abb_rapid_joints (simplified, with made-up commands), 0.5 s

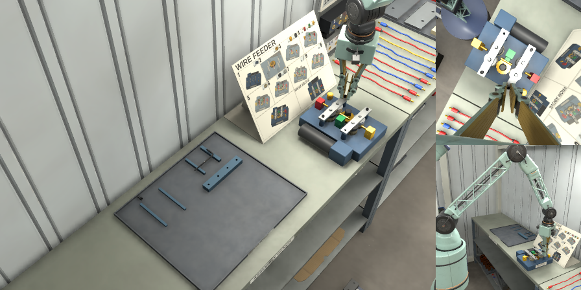R joints 23 42 110 0 28 -135, 699 -279 892, 0 0 -100, 93 38 0, 8. Torso joints 146. Base. Camera 122 929 2099, 46 -46 -76, -73 -69 -3
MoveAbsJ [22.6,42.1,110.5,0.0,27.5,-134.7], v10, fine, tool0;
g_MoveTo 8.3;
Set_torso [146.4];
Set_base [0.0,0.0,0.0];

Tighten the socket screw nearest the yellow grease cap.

MoveAbsJ [22.6,42.1,110.5,0.0,27.5,-88.6], v10, fine, tool0;
g_MoveTo 0.0;
